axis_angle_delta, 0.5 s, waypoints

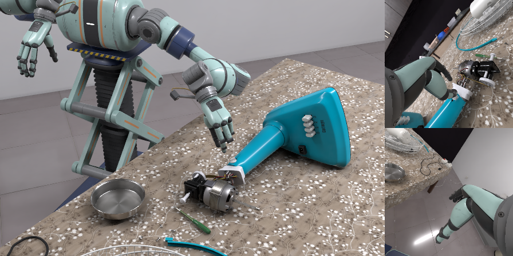R 450 51 282, 0 0 -100, 100 0 0, 96, tips 15 -12 123, 21 106 124, 4 106 125, -13 107 122. L 419 637 133, 0 30 -95, -68 -70 -22, 17, tips 19 -26 124, 21 -67 125, 5 -49 85, -10 -43 56. Camera 1455 1003 877, -77 -34 -53, -41 91 1

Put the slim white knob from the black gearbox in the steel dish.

right position: 0.0 0.0 0.0
left position: 6.4 -1.8 0.3; rotation: -0.53 -0.09 0.85 13.7; gripper: 2.2; thumb: 0.0 0.0 0.0; index: 0.0 0.0 0.0; middle: 0.0 -1.1 1.3; ring: 0.0 0.0 0.0
